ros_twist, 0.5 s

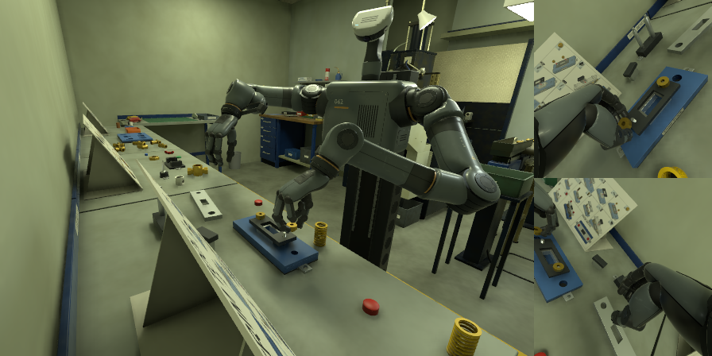R 564 -178 1037, 1 0 -100, 96 27 1, 32, tips 17 22 124, 26 71 125, 6 71 124, -13 40 67. L 576 123 943, -1 1 -100, -91 42 1, 18, tips 17 -31 123, 25 -66 124, 6 -64 124, -14 -43 56. Base. Camera 998 480 1232, -65 -69 -31, -73 68 2

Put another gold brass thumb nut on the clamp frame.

right_twist: {linear: {x: 0.000, y: 0.000, z: 0.000}, angular: {x: 0.00, y: 0.00, z: 0.00}}
right_gripper: {position: 0.032}
right_thumb: {thumb_x: 0.000, thumb_y: 0.000, thumb_z: 0.000}
right_index: {index_x: 0.000, index_y: 0.000, index_z: 0.000}
right_middle: {middle_x: 0.000, middle_y: 0.000, middle_z: 0.000}
right_ring: {ring_x: 0.000, ring_y: 0.000, ring_z: 0.000}
left_twist: {linear: {x: 0.016, y: -0.022, z: -0.007}, angular: {x: 0.00, y: -0.01, z: 0.03}}
left_gripper: {position: 0.003}
left_thumb: {thumb_x: 0.000, thumb_y: 0.005, thumb_z: 0.002}
left_index: {index_x: 0.000, index_y: -0.001, index_z: 0.001}
left_middle: {middle_x: 0.000, middle_y: -0.003, middle_z: 0.002}
left_ring: {ring_x: 0.000, ring_y: 0.000, ring_z: 0.000}
cmd_vel: {linear: {x: 0.000, y: 0.000}, angular: {z: 0.000}}
